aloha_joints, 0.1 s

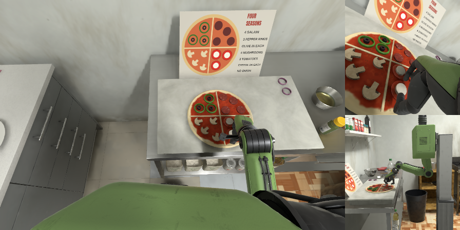R joints -16 13 127 -76 22, 388 -223 983, 0 0 -100, 97 -24 0, 20, tips 16 22 107, 17 69 108, 6 44 68, -10 41 60. Torso joints 887. Camera 114 4 1623, 47 3 -88, 7 -100 0
[-0.273, 0.229, 2.225, -1.332, 0.376, 0.21, 0.016, 0.022, 0.107, 0.017, 0.069, 0.108, 0.006, 0.044, 0.068, -0.010, 0.041, 0.060, 0.887]

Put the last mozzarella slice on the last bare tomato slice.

[-0.263, 0.236, 2.261, -1.380, 0.386, 0.22, 0.016, 0.022, 0.106, 0.016, 0.071, 0.108, 0.006, 0.044, 0.072, -0.010, 0.040, 0.064, 0.887]
